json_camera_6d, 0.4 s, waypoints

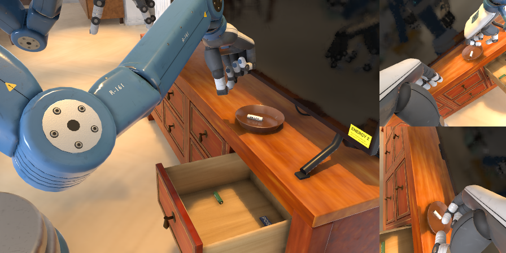R 108 -93 911, 23 90 36, 40 -43 81, 8, tips 25 46 154, 25 88 156, 9 62 105, -14 58 93, -31 56 84. L -194 -291 975, 0 87 50, -94 17 -31, 136, tips 21 15 175, 30 -148 177, 6 -149 178, -18 -150 173, -40 -147 146. Camera 1066, 0 -87 -50
{"right": {"position": [0.108, -0.093, 0.911], "rotation": [-0.887, 0.038, 0.460, 0.402, -0.427, 0.810], "gripper": 0.008, "thumb": [0.025, 0.046, 0.154], "index": [0.025, 0.088, 0.156], "middle": [0.009, 0.062, 0.105], "ring": [-0.014, 0.058, 0.093], "little": [-0.031, 0.056, 0.084]}, "left": {"position": [-0.194, -0.291, 0.975], "rotation": [0.352, 0.468, -0.811, -0.936, 0.173, -0.307], "gripper": 0.136, "thumb": [0.021, 0.015, 0.175], "index": [0.030, -0.148, 0.177], "middle": [0.006, -0.149, 0.178], "ring": [-0.018, -0.150, 0.173], "little": [-0.040, -0.147, 0.146]}}

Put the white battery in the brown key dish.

{"done": true}
